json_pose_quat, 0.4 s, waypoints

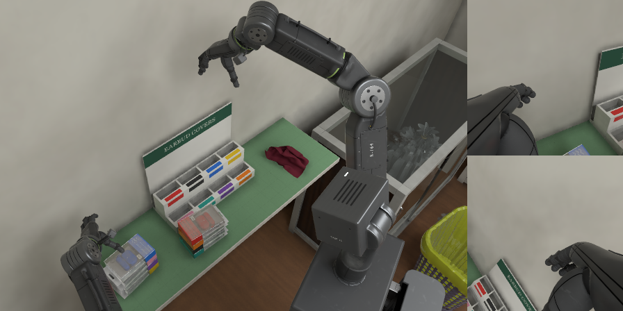R 516 -234 1531, 0 0 -100, 100 0 0, 81, tips 13 -10 103, 18 89 104, 3 89 105, -11 90 102, -24 88 86. L 669 105 1139, -17 -54 -83, -95 31 0, 81, tips 13 31 89, 18 -110 89, 3 -111 91, -11 -111 88, -26 -104 71. Base. Camera 93 479 2207, 30 -57 -76, -87 -49 3
{"right": {"position": [0.516, -0.234, 1.531], "rotation": [0.001, -0.707, -0.707, 0.001], "gripper": 0.081, "thumb": [0.013, -0.010, 0.103], "index": [0.018, 0.089, 0.104], "middle": [0.003, 0.089, 0.105], "ring": [-0.011, 0.090, 0.102], "little": [-0.024, 0.088, 0.086]}, "left": {"position": [0.669, 0.105, 1.139], "rotation": [0.239, 0.559, -0.775, 0.175], "gripper": 0.081, "thumb": [0.013, 0.031, 0.089], "index": [0.018, -0.110, 0.089], "middle": [0.003, -0.111, 0.091], "ring": [-0.011, -0.111, 0.088], "little": [-0.026, -0.104, 0.071]}, "base": [0.000, 0.000, 0.000]}

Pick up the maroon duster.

{"right": {"position": [0.518, -0.235, 1.527], "rotation": [0.001, -0.707, -0.707, 0.000]}, "left": {"position": [0.668, 0.141, 1.058], "rotation": [0.269, 0.605, -0.714, 0.229], "thumb": [0.013, 0.032, 0.089], "little": [-0.026, -0.105, 0.070]}}
